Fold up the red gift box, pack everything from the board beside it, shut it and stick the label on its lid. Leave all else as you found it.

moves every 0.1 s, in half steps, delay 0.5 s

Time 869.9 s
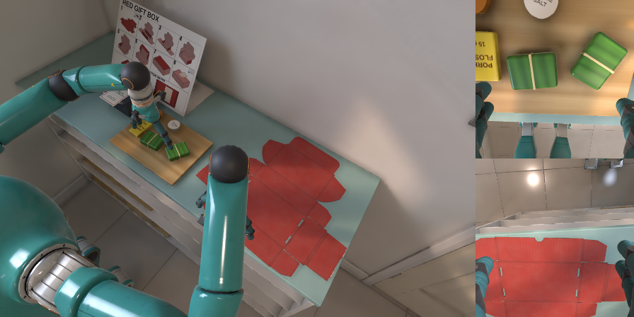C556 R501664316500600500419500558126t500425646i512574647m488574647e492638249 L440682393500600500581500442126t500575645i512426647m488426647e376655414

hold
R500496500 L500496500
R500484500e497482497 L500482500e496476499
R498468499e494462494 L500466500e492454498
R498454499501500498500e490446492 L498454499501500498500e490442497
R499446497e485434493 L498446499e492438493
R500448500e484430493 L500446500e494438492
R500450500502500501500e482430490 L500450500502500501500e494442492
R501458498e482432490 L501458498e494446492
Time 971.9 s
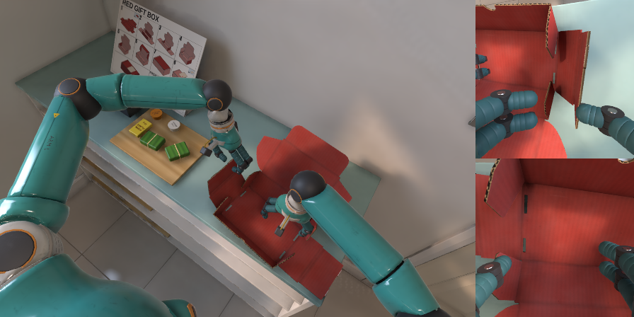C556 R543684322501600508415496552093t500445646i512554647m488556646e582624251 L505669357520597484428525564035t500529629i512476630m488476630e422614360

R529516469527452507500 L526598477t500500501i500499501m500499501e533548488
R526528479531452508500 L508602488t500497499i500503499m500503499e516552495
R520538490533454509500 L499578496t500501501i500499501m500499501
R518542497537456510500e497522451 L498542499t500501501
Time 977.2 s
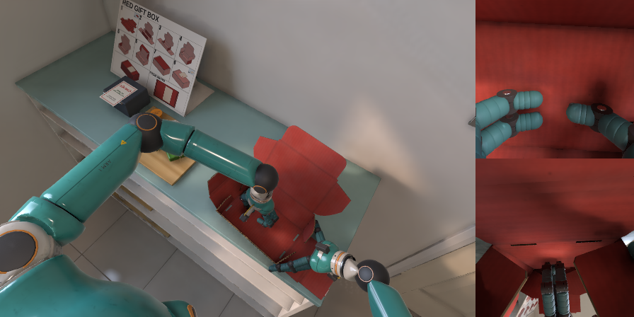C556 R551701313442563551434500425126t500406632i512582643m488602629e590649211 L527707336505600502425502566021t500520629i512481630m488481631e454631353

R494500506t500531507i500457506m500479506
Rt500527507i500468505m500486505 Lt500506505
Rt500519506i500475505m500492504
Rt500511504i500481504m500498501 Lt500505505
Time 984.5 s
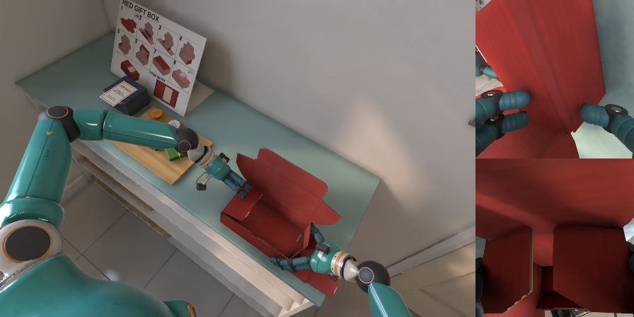C556 R551700313442563552433500425126t500421643i512571646m488577643e590648210 L515689348573563472468567566046t500532630i512469630m488468631e400635360

Ri500479505m500492504 L503510503530482510500
Rt500517506i500483504m500495502 L503512505529480509500
Rt500513505i500487503m500498501 L502514507529480509500i500503500
Rt500518507i500480505m500493503 L502512507529480509500
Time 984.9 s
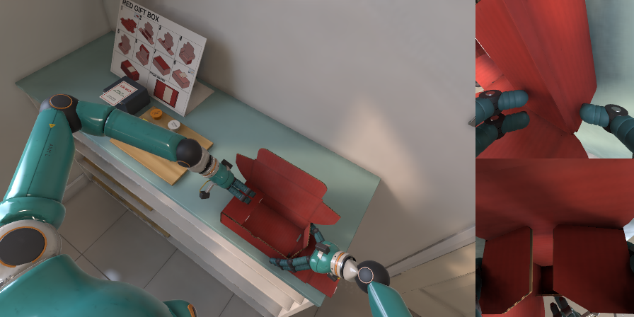C556 R550700313442563552433500425126t500421643i512571646m488580642e590648210 L516690348568573493455549575047t500532630i512467631m488469630e405628361

Rt500521508i500477505m500491504 L500510506523484507500i500504499
Rt500522508i500476505m500490504
Ri500477505m500492504 L498506506503496503500i500504500
Rt500519506i500482504m500495502 L496504505
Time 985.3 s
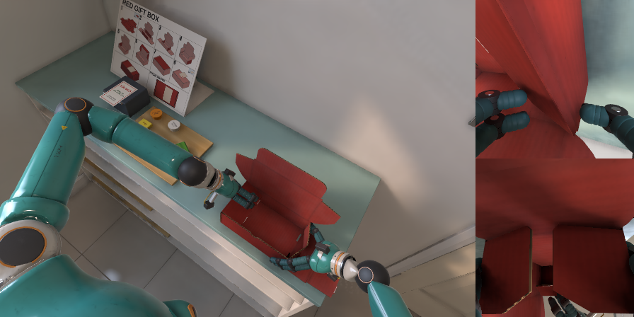C556 R550700313442563552434500425126t500421643i512571646m488578643e590648210 L517692348562576520442527577047t500532630i512466632m488469630e413631362

Rt500514505i500485504m500499501 Li500504500
Ri500482504m500497501 Lt500501500i500501500m500501500
Rt500518507i500478505m500493503 L496512499505490504500t500493500i500500499m500505500
Rt500520507m500491504 L490522491513476506500t500497500i500499500e549520493
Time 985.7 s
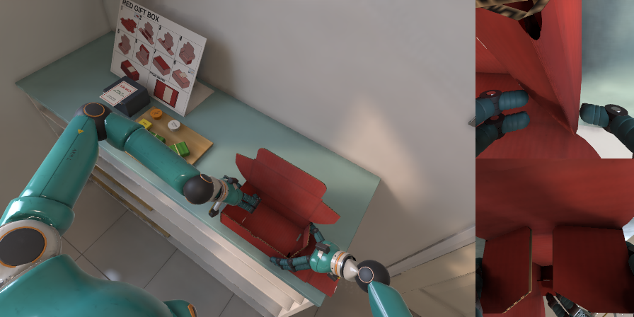C556 R550700313442563552434500425126t500420643i512571646m488578643e590648210 L518693348557574536434514574046t500532630i512468631m488469630e420634362

Ri500477505 L490524486515474507500t500494500m500505500
Rt500518507i500481505m500495503 L490520492513480506500t500496500m500505500
Rt500513506i500485504m500498501 L490516499509486505500t500501500m500505500
Rt500511505i500488503m500500501 L491512501505492504500m500505500
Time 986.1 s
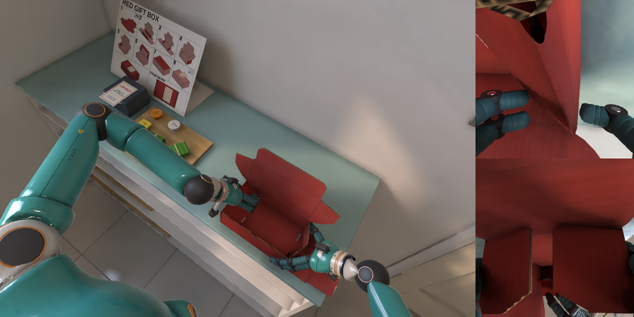C556 R550700313442563552434500425126t500420643i512571646m488579643e590648210 L518693349556574537433514573046t500532630i512468631m488469630e421634362

Rt500516506i500482504m500495502 L492510504504494506500m500505500
Rt500518507i500481505m500493503 L494510506503496505500m500505500
Rt500517506i500481504 L494508506501496503500t500496498i500505499m500503499
Rt500517506i500480504 L494508506t500488495i500511497m500508496
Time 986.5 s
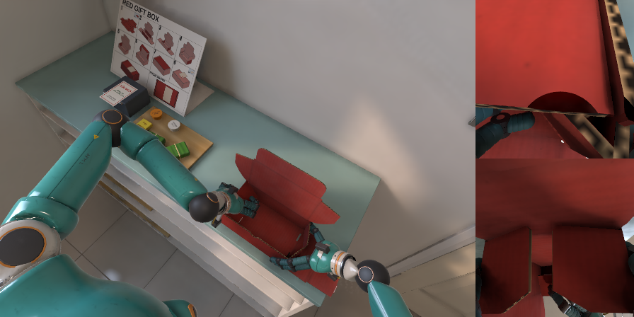C556 R550700313442563552434500425126t500420643i512570646m488578643e590648210 L516697347546572552422505562039t500527630i512466631m488474630e430638360

Rt500519507i500478505m500493503 Lt500482491i500516494m500513493
Rt500520507i500477504m500492503 Lt500485493i500514495m500514493
Lt500488496i500513495m500515494
Lm500515494
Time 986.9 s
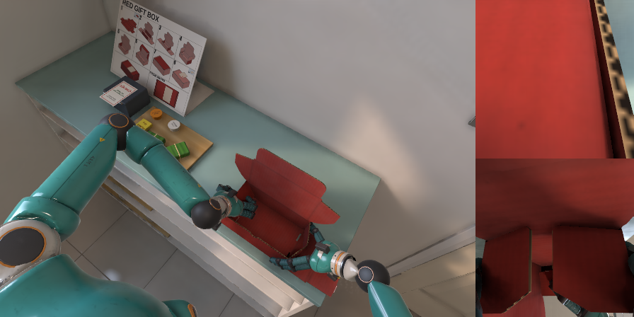C556 R550700313442563552434500425126t500420643i512571646m488579643e590648210 L514699348541572556419500559038t500529630i512467631m488479630e432640359

Rt500514506i500484504m500499501 Lt500488495i500512495m500516493
Rt500511505i500488504m500502500 L499502502t500487494i500512496m500517492
Rt500510505i500491503m500504499 Lt500486493i500512495m500518491
Rt500512505i500487503m500499500 Lt500486493i500512496
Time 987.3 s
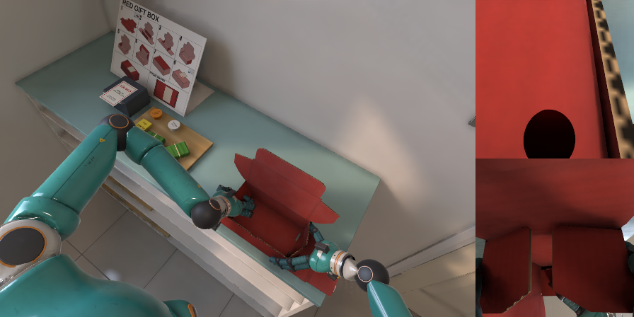C556 R550700313442563551434500425126t500420643i512570646m488577643e590648210 L513700348540572557418500558021t500518625i512476629m488483628e432641359

Rt500516506i500483504m500493503 Lt500486493i500512495m500519490
Ri500482504m500492503
Rt500519507i500479505m500492504 Lt500485492i500512495m500519489
Rt500521507i500477504m500491503
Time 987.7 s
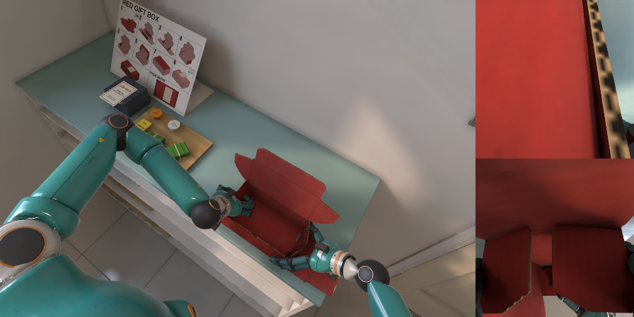C556 R550700313442563551434500425126t500419643i512571646m488579643e590648210 L513700348540572557418500558017t500516626i512479629m488484630e432641359

Rt500523508i500476505m500491504 L498504499
L499506497500498500500
Rt500517506i500483504m500498501 L499506497
Rt500513505i500486503m500501500 L499506497499498502500
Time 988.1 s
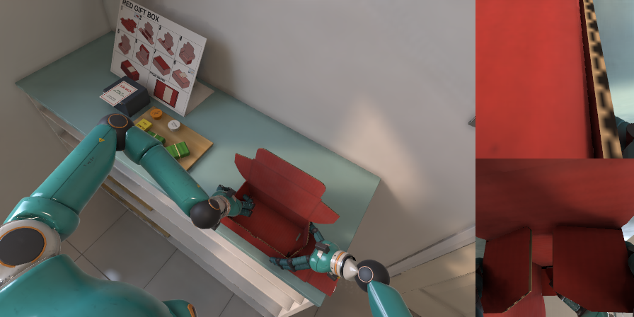C556 R550700313442563552434500425126t500420643i512571646m488578643e590648210 L513700348540572557418500558015t500515627i512480629m488485631e432640359

Rt500511504i500489503m500502499
Ri500487503
Rt500515506i500482504m500494503
Rt500519507i500478504m500490504 Li500511495m500520487
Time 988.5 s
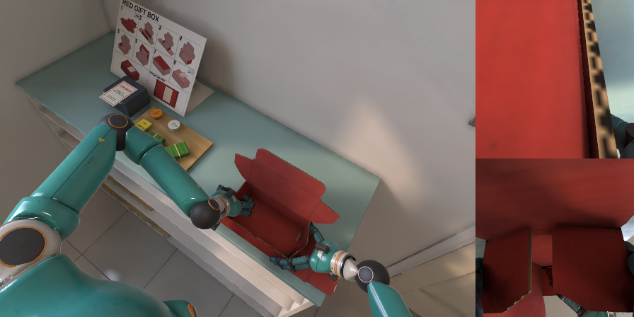C556 R550700313442563552434500425126t500420643i512570646m488577644e590648210 L513700348540572557418500557015t500515627i512480630m488485631e432641359

Rt500521508i500477505m500489505
Rt500521507m500492503
Rt500518506i500482504m500496502
Rt500513505i500486503m500500501
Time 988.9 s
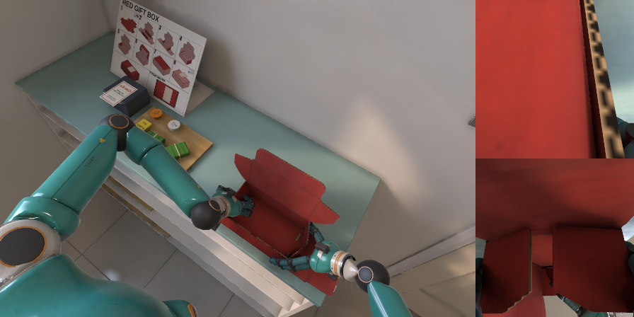C556 R550700313442563552434500425126t500420643i512571646m488580642e590648210 L513700348539572557418500557014t500515627i512481630m488485631e432641359

Rt500510504i500488503m500502499
Ri500486503m500500501
Rt500515505i500483504m500494502
Rt500516506i500481504m500492503
hold
Rt500518507i500479505m500494503
Rt500513506i500485504m500499501 L501508498
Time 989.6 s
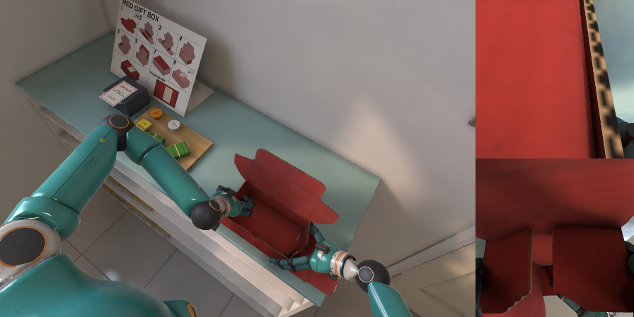C556 R550700313442563552434500425126t500420643i512571646m488580642e590648210 L513700348539572557418500557014t500515627i512481630m488485631e432641359

Rt500511505i500488503m500501500 L501510498
Ri500486503 L499514497i500510496
Rt500516506i500482504m500495502 L499516497
L499518497
L499520496
Rt500517506i500480504m500495502 L499522496i500508497m500519487
Rt500519507i500479505m500494503 Li500510494m500517491
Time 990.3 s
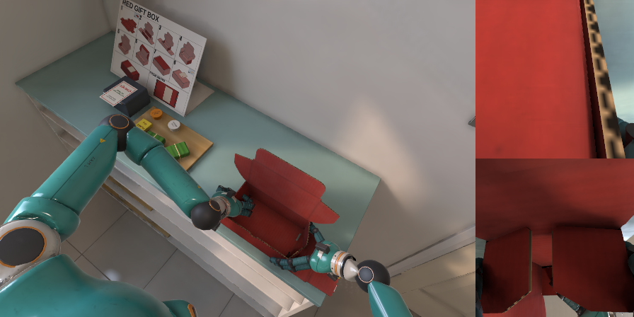C556 R550700313442563552434500425126t500420643i512570646m488579643e590648210 L513700348539572557418500557014t500515627i512482630m488486631e432641359

Rt500516506i500482504m500496502
Rt500512505i500486504m500499501
Rt500510504i500489503m500501500
Rt500514505i500484504m500498501
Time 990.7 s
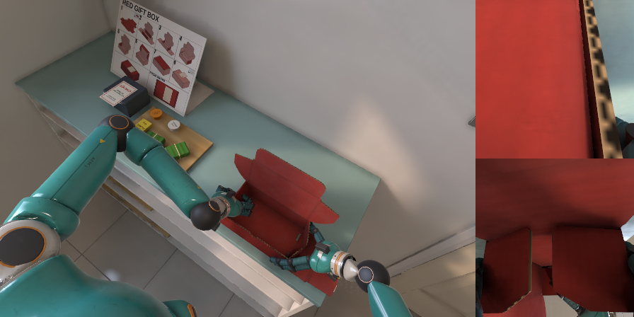C556 R550700313442563552434500425126t500420643i512570646m488578643e590648210 L513700348540571558418500557012t500514626i512483629m488486630e432641359

Rt500517506i500482504m500494502
Lt500487494i500509495m500515492
Ri500480504 L502514494495502503500t500494497i500504498m500508497
Rt500515506i500484504m500497502 L504508493489506501500t500501500i500499500m500501500
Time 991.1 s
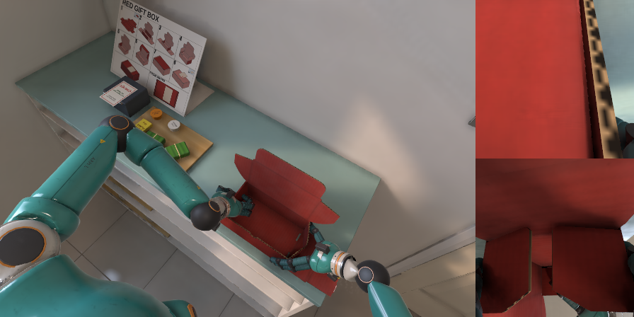C556 R550700313442563552434500425126t500420643i512570646m488578643e590648210 L513701348540571558418500557011t500514626i512484629m488487630e432642359

Rt500512505i500487503m500501500 L508504490482512496500t500502500i500498500m500498500
Rt500510505i500490503m500502500 L510500489477516494500t500502500i500497500m500497500
Ri500487503m500500501 L512498489473518493500t500502500i500496500m500495500
Rt500516506i500482504m500494502 L514500488471518493500t500507501i500491500m500489500
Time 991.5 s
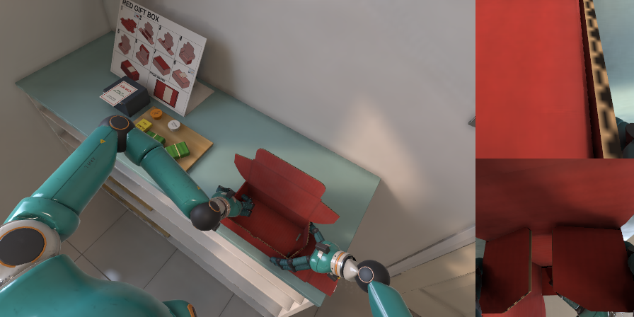C556 R550700313442563551434500425126t500420643i512570646m488577643e590648210 L513701348540571558418500557011t500514626i512484629m488487630e432642359

Rt500517506m500492503 L514500490479514493500t500513502i500484502m500485500
Rt500516506i500484504m500494503 Lt500513502i500483503
Rt500517506i500481504m500496502 L505502497496502499500t500512503i500490503
Rt500512505i500486504m500499501 Lt500508502i500499501
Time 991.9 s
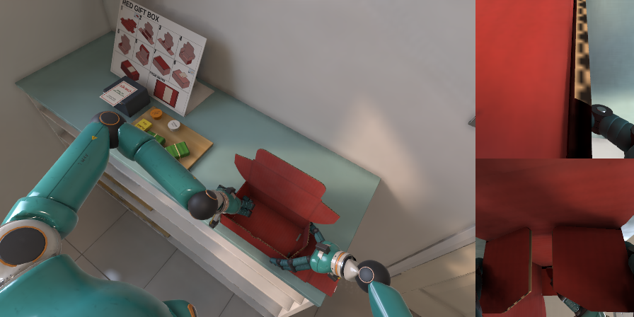C556 R551700313442563552434500425126t500419643i512571646m488580642e590648210 L514701347545578544423510563019t500519627i512481629m488485630e427640360

Rt500517506i500480504m500494502 Lt500501503i500504499m500499500
Lt500493501i500508498m500505499
Rt500516506 L498500499502498501500t500485498i500512497m500510498
Rt500513505i500484504m500498501 L496500501503496503500t500479493i500516495m500515495
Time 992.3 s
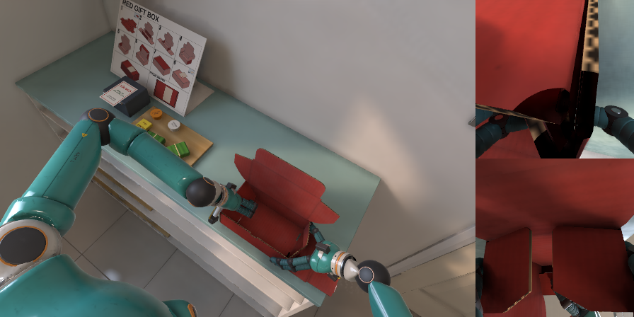C556 R550700313442563552434500425126t500420643i512570646m488578643e590648210 L516701345551580531428520566044t500531628i512468631m488472630e421638361

Rt500511504i500487503m500501500 L496500501504496508500t500480491i500516494m500514494
Rt500509504i500490503m500502500 L498502499506494508500t500483492i500515495m500512496e526490498
Ri500486504m500500501 L501502498508494509500t500483491i500513496m500511498
Rt500513505i500481504m500492503 L501502498506494508500i500509499m500509499
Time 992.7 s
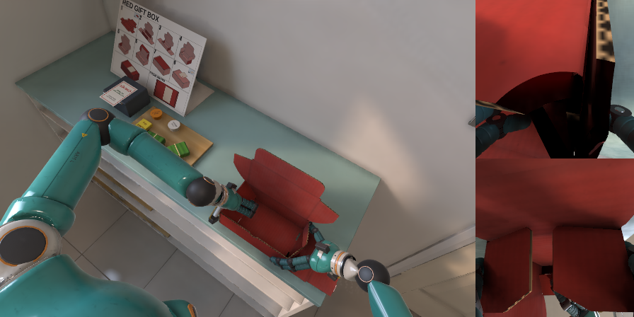C556 R550700313442563551434500425126t500421643i512570646m488577643e590648210 L516701345551581531428520566047t500534631i512468631m488472630e421638361

Rt500517506i500478505m500488505 L499502497505492510500t500484492i500508499m500510498
Ri500479505 L499502497507492511500t500483491i500509498m500511496
Rt500518506i500477505 L499504497506494508500t500482490i500510497m500513495
Rt500517506i500481505m500494503 L498506499504494506500t500481489i500511497m500514494
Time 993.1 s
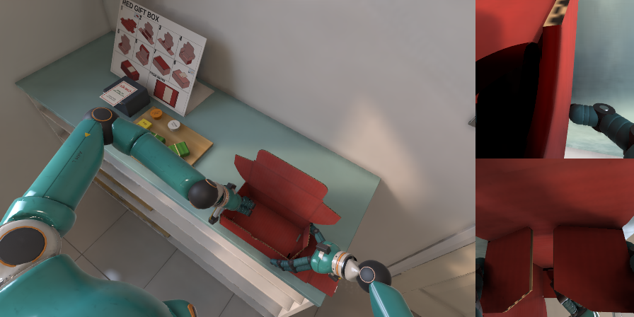C556 R551700312441563551434500425126t500421643i512572646m488582642e590648210 L514701347545582536424514563019t500521628i512483627m488487625e424637361

Rt500512504i500485504m500498501 L497506501504494506500t500481488i500511496m500515493
Rt500509504i500488503m500500501 L497506501504496508500t500481488i500511496m500515492
Rt500513505i500481505m500496502 L497508501504496508500
Rt500515506i500482504m500493503 L497510503503496505500
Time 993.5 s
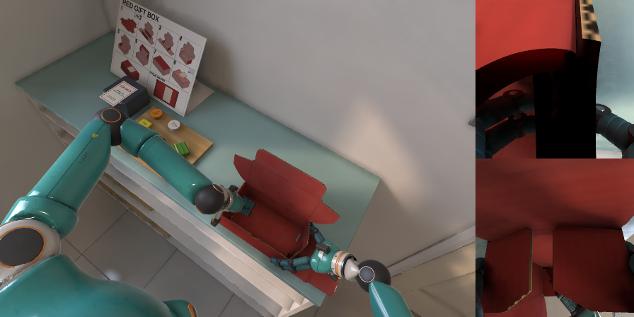C556 R551700313441563551434500425126t500421643i512571646m488578643e590648210 L513702347537583542420505559012t500518629i512487628m488489627e429637360

Ri500480505 L497512503m500515491
L495512503
Ri500479505 L497514503
Rt500516506i500478505 Lt500483489i500508497m500515490
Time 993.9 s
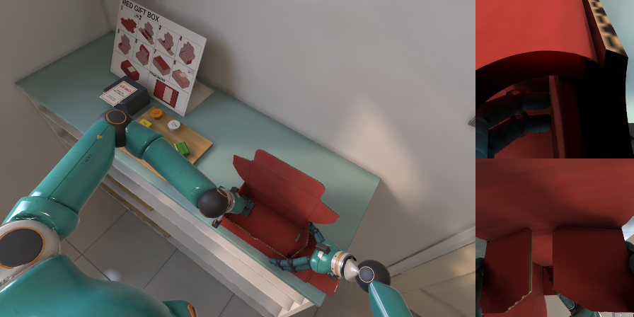C556 R550700313442563551434500425126t500421643i512571646m488580643e590648210 L513702347532583546418500557009t500516630i512489629m488491627e432637360

Rt500517506m500494503
hold
Rt500513505i500484504m500498501
Rt500514505i500480504m500496502
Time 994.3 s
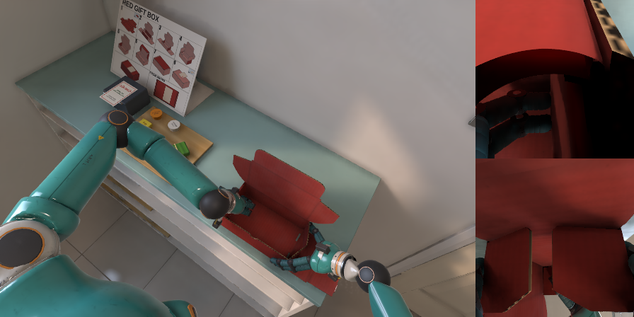C556 R551700313442563551434500425126t500421643i512571646m488578643e590648210 L513703347531583547417499556007t500515629i512490628m488491627e433637359

Rt500511505i500484504m500497502 Li500507498m500516489
R508504501499488502500t500504502i500494502m500498501
R515506499501474503500t500499500i500501500m500500499
R517504493501478503500t500499499i500503500m500502498
R519498487t500498498i500504500m500505497
R531474476496498494500t500497498i500504500m500506497e508466482 L497512501t500484491i500507499m500517488
R544448462492500487500t500491493i500515491m500513492e512438470
R553434454490500484500t500493495m500510494e510430463
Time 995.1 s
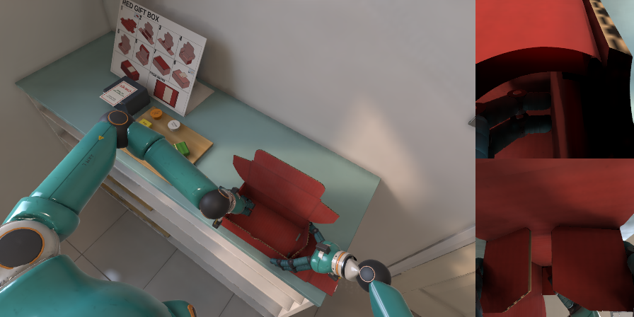C556 R551700313439563549437500422126t500419643i512570647m488578644e590649211 L512703348531583547417499556007t500515629i512490628m488491627e433637359

R553436454490500486500i500510493m500506497
R533460471492500491500t500499499m500499501
R511484491
Lt500485491m500517487
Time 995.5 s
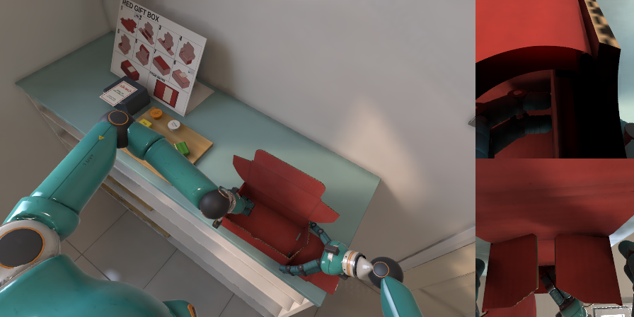C556 R556698309435563543445500417126t500417641i512575646m488581641e590648211 L512703348531583547417499556007t500515629i512490629m488491627e434637360

hold
hold
hold
Lt500485492i500506498m500517486
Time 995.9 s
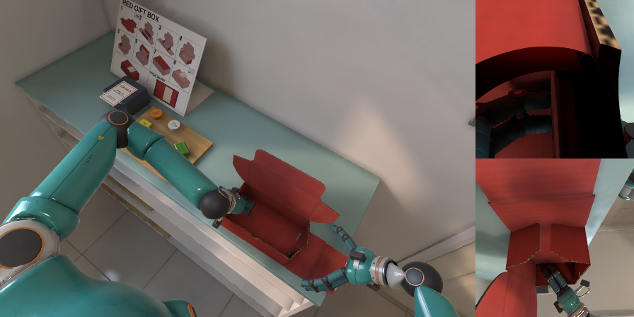C556 R566686300442572539444500417126t500410636i512587638m488590636e591636204 L512703348530583547417499556006t500515629i512490629m488491627e434637359

R501500503
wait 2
R496492501490512497500t500502502i500497502m500497502 L497512501503500499500m500518485
R489482501482524496500t500504503i500496503m500495503 L497512501507500498500
R487478500480530496500t500504503i500496503m500496503 L498512499508500496500
R487480500479530493500t500505504i500496503m500496503 L498510499508500496500
R489480501479530493500t500505503i500495503m500497503 L498510499508500496500
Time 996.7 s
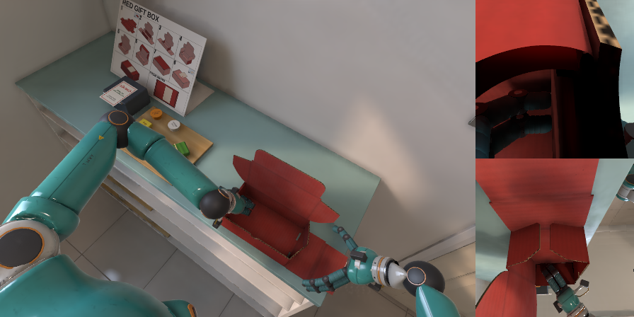C556 R566686300442572538445500417126t500411636i512588638m488588637e592636204 L512703348530583547417499556006t500515629i512490629m488491626e434637359

R489478503478530495500t500505503i500495503m500496503 L498510499508500496500
R487480502478530495500t500505503i500495503m500494503 L498510499506500496500t500485493i500506499m500518484
R484480503480532496500i500495503m500493504 L498510499506500496500
R481482506481532494500t500504502i500495503m500494503 L498510499506500496500
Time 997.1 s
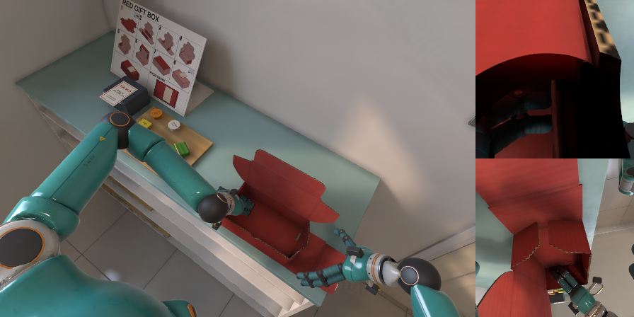C556 R564683300450577539433493426126t500414639i512584640m488585640e592631203 L512703348532580550417498556006t500515629i512490629m488491626e434638359

R480482510481530494500t500504502i500495502m500495502e500478532 L498510499505500497500
R479482512480530496500i500495501m500495501 Lm500518483
R479484514480532496500t500503502i500495501
R472488520482532496500t500504501i500495500m500494500
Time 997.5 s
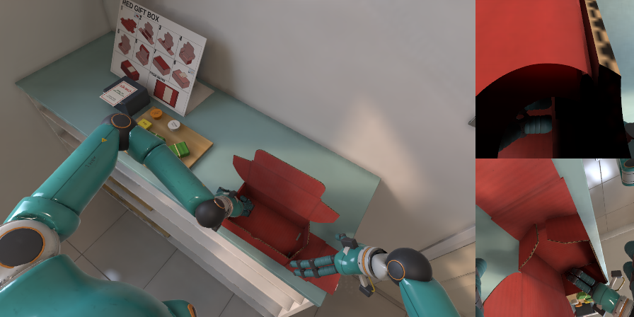C556 R561678300464586535416486448126t500420643i512579644m488579644e592626205 L513703348535576555417499556006t500515629i512490630m488491627e434639359

R466490527483532494500t500505500i500495500m500494500
R460492533483534494500i500496500m500495500
R454494538485534495500t500504500i500496500m500495500
R452498539487534496500t500504500i500496500m500495500
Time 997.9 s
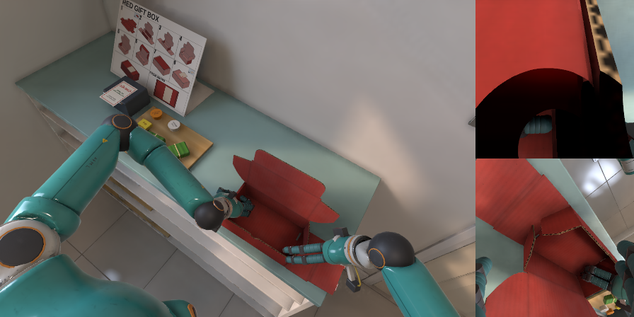C556 R557674302475592530406484471126t500424645i512572647m488572646e592621211 L513703348536575556417498555006t500514629i512490630m488491627e434640359

R450500543487534496500t500504500i500496500m500495500
R452500545485534495500t500504500i500496500m500495500e464484589 Lt500486493i500505498m500518482
R453500548487534494500t500504500i500496500m500495500
R453502548487532494500t500504500i500496500m500495500
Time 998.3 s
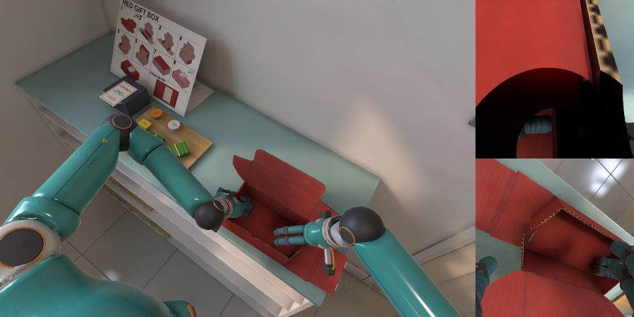C556 R549672308485596523401485497120t500429645i512566647m488566647e590620225 L513703348536575556417498555006t500514629i512490630m488491626e434640359

R452506545487532496500t500504500i500496500m500495500
R453506548489530496500t500504500i500496500m500495500
R452506552490528497500t500504500i500496500m500495500
R453512552492520498500t500504500i500496500m500495500
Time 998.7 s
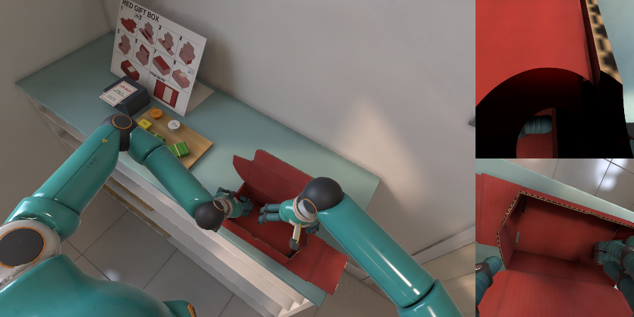C556 R539672317494599515403490524109t500435646i512561647m488559647e585618244 L513703348536575556417498555006t500514629i512491630m488491626e434640359

R456518551495512496500t500504500i500496500m500495500 Lt500487494
R459522550499508497500t500504500i500496500m500495500
R458522551500504500500t500504500i500496500m500495500
R461524555500502500500t500504500i500495500m500495500e444510543
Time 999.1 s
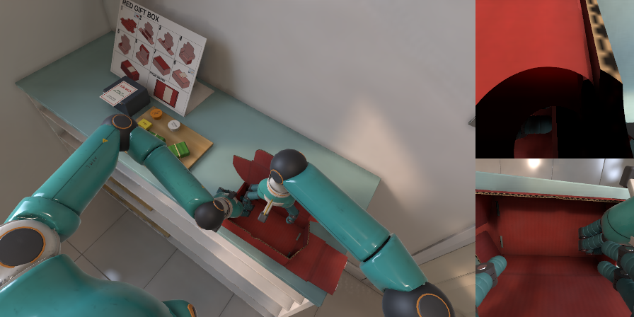C556 R529673327500600506411497546098t500440646i512556647m488553646e574617261 L513703348536575556417498555006t500514629i512491630m488491626e434640359

R465524550t500504500i500495500m500495500e446508537
R479516531t500504500i500495500m500495500
Rt500504500i500495500m500495500
Rt500504500i500495500m500495500
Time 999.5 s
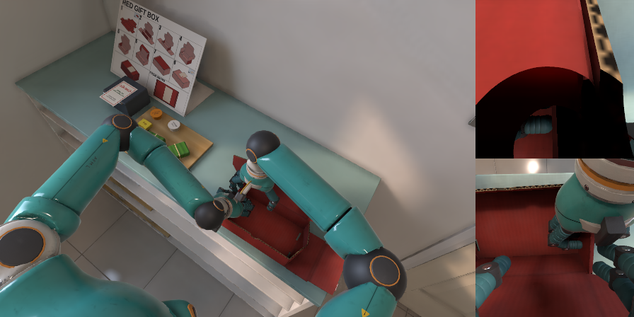C556 R519677338502600502416500555088t500445646i512552647m488548646e562619274 L513703348536575556417498555006t500515629i512491630m488492626e434640359

Rt500504500i500495500m500495500
Rt500504500i500495500m500495500
Rt500504500i500495500m500495500
Rt500504500i500495500m500495500 Lt500485495i500507498m500520482
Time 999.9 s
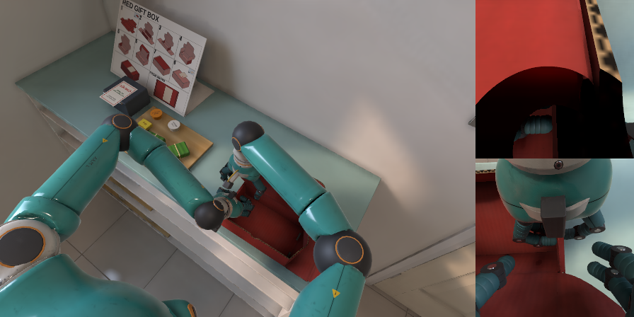C556 R513681347502600502417501555078t500449646i512546647m488542646e551621282 L513703348536575556417498555006t500514629i512491630m488492626e434640359

Rt500504500i500495500m500495500
Rt500505500i500495500m500495500
Rt500505500i500495500m500495500
Rt500505500i500495500m500495500 L500512500
